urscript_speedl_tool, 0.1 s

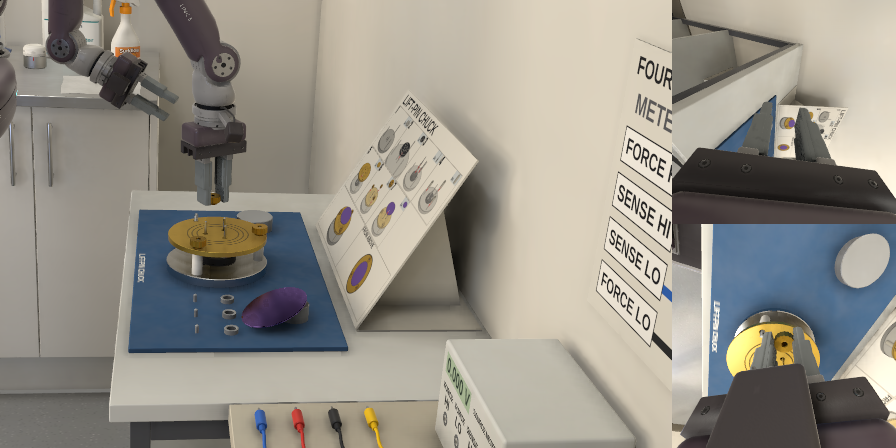R -162 534 1521, 1 100 1, 79 -2 61, 23. L -296 481 1873, 89 45 -8, 45 -89 -3, 30. Base. Camera 642, 3 35 94, 100 -8 0

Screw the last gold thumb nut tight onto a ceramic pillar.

speedl(in_tool([-0.007, -0.072, 0.043, 0.00, -0.04, 0.03]), a=5) # right
rq_move(208) # right
speedl(in_tool([0.000, 0.000, 0.000, 0.00, 0.00, 0.00]), a=5) # left
rq_move(174) # left
set_base([0.000, 0.000, 0.00])
